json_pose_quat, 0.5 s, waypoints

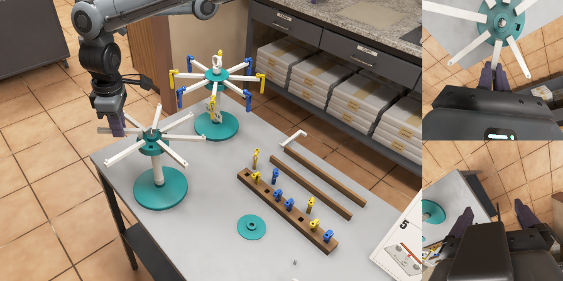R 608 -210 1024, 9 0 -100, 0 -100 0, 94. L 610 136 1037, 0 -1 -100, 41 91 0, 11. Base. Camera 643 820 1594, -28 -68 -68, -92 39 0
{"right": {"position": [0.608, -0.210, 1.024], "rotation": [0.001, 0.999, 0.000, 0.047], "gripper": 0.094}, "left": {"position": [0.610, 0.136, 1.037], "rotation": [0.001, 0.212, 0.977, -0.003], "gripper": 0.011}, "base": [0.000, 0.000, 0.000]}

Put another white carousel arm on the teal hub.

{"left": {"position": [0.610, 0.136, 1.025], "gripper": 0.000}}
